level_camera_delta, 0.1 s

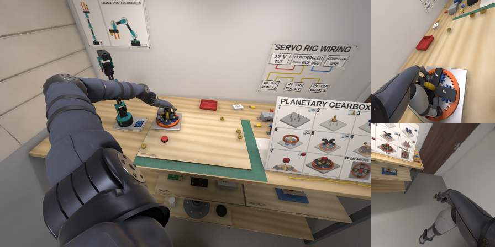R 534 279 -218, 0 100 0, 79 0 62, 96, tips 15 -12 123, 21 106 124, 4 106 125, -13 107 122, -28 104 102. L -103 518 661, 5 100 -7, -77 -1 -64, 31, tips 16 -16 107, 16 -79 108, 6 -44 69, -10 -42 61, -22 -40 55. Base. Head 52 40. Camera 547, 0 64 77, 100 0 0

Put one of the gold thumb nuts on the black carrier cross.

R500500500 L500494500500500500501t500500500i500501500m500500505r500501503l501501503 B500500500
